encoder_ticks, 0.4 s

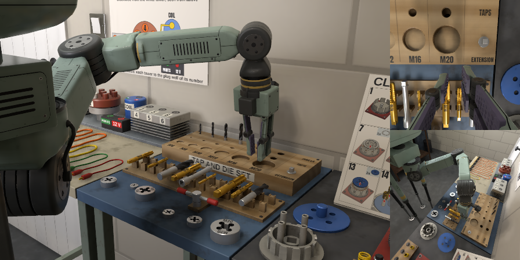R joints -43 108 79 104 78 92 -64, 725 -98 101, 15 0 -99, 1 -100 0, 21. Torso joints 618. Base. Camera -40 -521 416, 75 59 -30, 62 -78 1
1561,3279,2948,3227,2931,3096,1325,21,618,0,0,2048

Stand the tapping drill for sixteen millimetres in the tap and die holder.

1674,3246,2993,3095,2790,3198,1335,21,618,0,0,2048
